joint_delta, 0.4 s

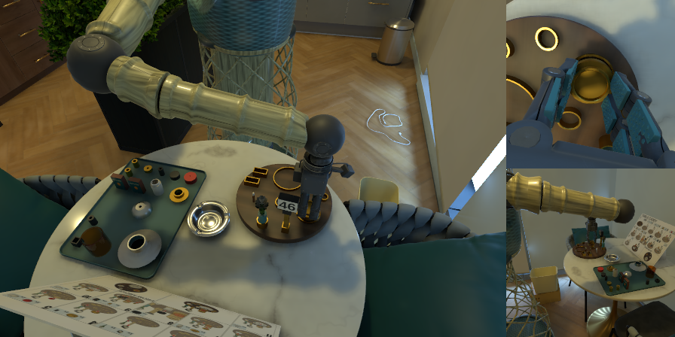R joints 77 26 84 92 78 78 6, 753 -1 813, 0 0 -100, 88 -47 0, 43. Torso joints 716. Camera 1169 -229 1431, -68 13 -72, 22 98 -3

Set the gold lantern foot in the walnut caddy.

R498500498498498497499490
